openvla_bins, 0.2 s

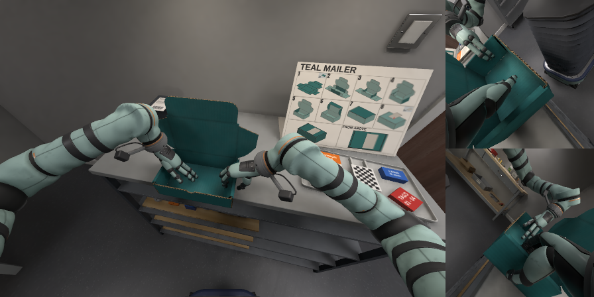R 30 110 442, -18 66 73, -96 -28 2, 26, tips 12 20 105, 18 59 105, 4 59 105. L -178 81 488, -35 61 71, -93 -34 -17, 25, tips 47 -87 63, 22 -121 81, 4 -129 86. Base. Head 0 31. Camera 1269, 0 -70 -71

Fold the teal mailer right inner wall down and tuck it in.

128 130 129 123 143 113 81 128 128 128 128 128 128 128 128 128 128 128 128 128 128 128 33 128 128 128 128 128 128 128 127 127 128 128 128 128 128
